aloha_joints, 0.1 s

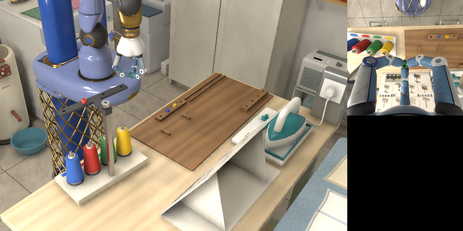R joints -26 0 -48 112 0 67 -79, 385 -131 269, 1 0 -100, 54 84 0, 10, tips 0 -14 132, 11 6 132, -11 6 132. Torso joints 593. Base. Camera 1142 -930 916, -47 65 -59, 79 61 4
[-0.456, 0.000, -0.839, 1.961, 0.001, 1.175, -1.385, 0.07, 0.000, -0.014, 0.132, 0.011, 0.006, 0.132, -0.011, 0.006, 0.132, 0.593, 0.000, 0.000, 0.000]

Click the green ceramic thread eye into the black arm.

[-0.374, 0.057, -0.895, 1.800, 0.048, 1.308, -1.472, 0.00, 0.000, -0.008, 0.129, 0.003, 0.002, 0.126, -0.004, 0.000, 0.126, 0.593, 0.000, 0.000, 0.000]
